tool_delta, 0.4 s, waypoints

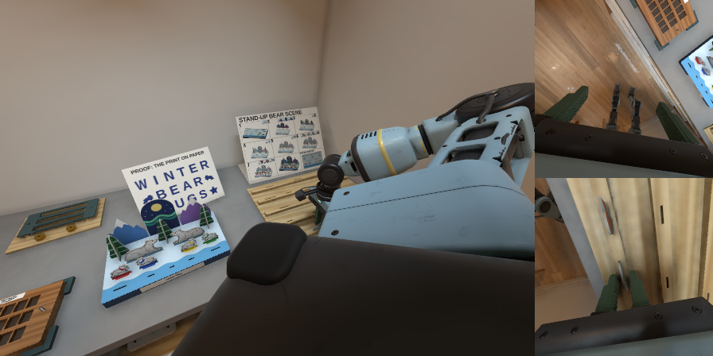R 174 500 470, -1 100 0, -40 0 91, 19. L -428 209 -14, 0 100 0, 45 0 89, 110. Base. Head -63 34. Camera 540, 0 56 83, 100 0 0

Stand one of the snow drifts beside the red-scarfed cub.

R500500501500500500481 L500500500 B500500500
